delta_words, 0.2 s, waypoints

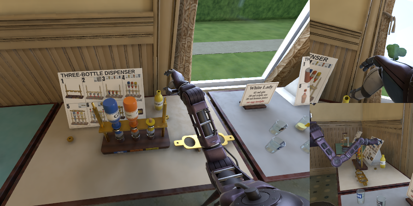R 52 368 544, -50 64 58, 16 -59 79, 61, tips 13 3 104, 20 76 105, 5 76 105, -8 33 55, -18 33 50. Base. Head -23 43. Camera 616, 0 68 73, 100 0 0

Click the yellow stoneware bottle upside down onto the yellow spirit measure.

R right 12 down 41 away 20 tipnear 8 tipleft 13 close 1t500500500m500500500r500500500l500500501 B500500500 E503500
